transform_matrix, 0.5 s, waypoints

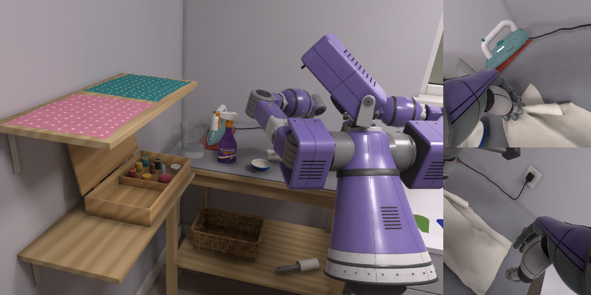R 492 -157 112, 5 0 -100, 99 -10 5, 41, tips 15 19 125, 21 74 125, 4 75 126, -12 75 122. L 581 68 79, 0 0 -100, -62 -79 0, 0, tips 15 -48 124, 23 -55 127, 5 -39 120, -13 -47 122. Base. Camera -860 556 676, 91 -12 -40, -11 -99 6
right matrix: 0.096 0.994 0.050 0.492 0.995 -0.096 -0.003 -0.157 0.002 0.050 -0.999 0.112; gripper: 0.041; thumb: 0.015 0.019 0.125; index: 0.021 0.074 0.125; middle: 0.004 0.075 0.126; ring: -0.012 0.075 0.122
left matrix: 0.787 -0.617 0.003 0.581 -0.617 -0.787 0.002 0.068 0.001 -0.003 -1.000 0.079; gripper: 0.000; thumb: 0.015 -0.048 0.124; index: 0.023 -0.055 0.127; middle: 0.005 -0.039 0.120; ring: -0.013 -0.047 0.122
base: 0.000 0.000 0.000

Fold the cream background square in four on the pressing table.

right thumb: 0.015 0.018 0.125
left matrix: 0.840 -0.542 0.002 0.581 -0.542 -0.840 0.002 0.071 0.001 -0.003 -1.000 0.084; thumb: 0.020 -0.084 0.104; index: 0.019 -0.028 0.114; middle: 0.005 -0.037 0.119
